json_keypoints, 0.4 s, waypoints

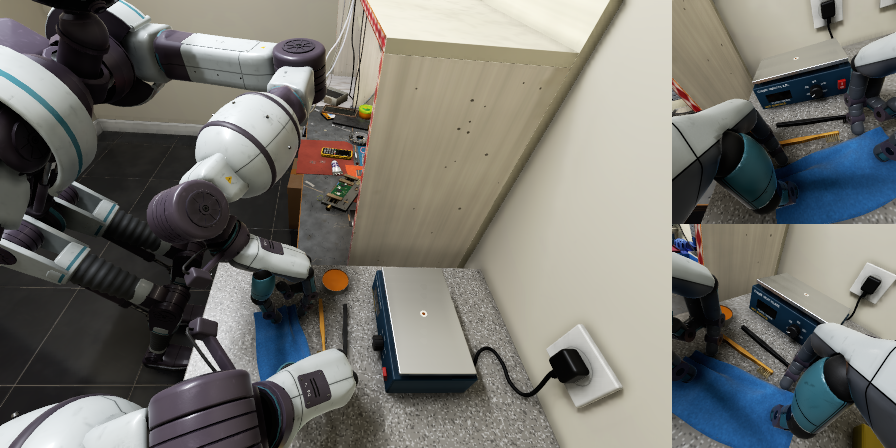R 595 -493 131, -9 21 -97, 94 33 -1, 12, tips 21 35 153, 23 82 155, 9 54 93. L 552 -366 133, 7 -21 -98, -94 -34 0, 13, tips 21 -34 153, 23 -82 155, 9 -54 93. Camera 590 -657 647, 7 71 -70, 100 -3 8
{"right": {"points": [604.9, -518.6, 247.3, 579.5, -498.2, 130.7, 609.8, -487.6, 130.4], "thumb": [21.3, 35.3, 152.9], "index": [23.3, 81.6, 154.6], "middle": [8.7, 54.2, 93.0]}, "left": {"points": [543.1, -341.1, 249.9, 536.5, -371.7, 132.9, 567.5, -360.6, 132.9], "thumb": [21.4, -34.5, 153.2], "index": [23.0, -81.7, 154.7], "middle": [8.9, -53.9, 93.1]}}

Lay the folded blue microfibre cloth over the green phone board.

{"right": {"points": [604.8, -518.6, 245.1, 581.6, -497.5, 128.5, 607.6, -488.4, 128.2], "thumb": [21.4, 39.4, 152.8], "index": [23.3, 77.6, 154.6], "middle": [8.7, 54.2, 93.1]}, "left": {"points": [543.1, -341.2, 246.9, 538.8, -370.8, 129.9, 565.3, -361.4, 129.9], "thumb": [20.8, -38.8, 153.2], "index": [23.0, -77.7, 154.7], "middle": [8.8, -54.4, 93.1]}}
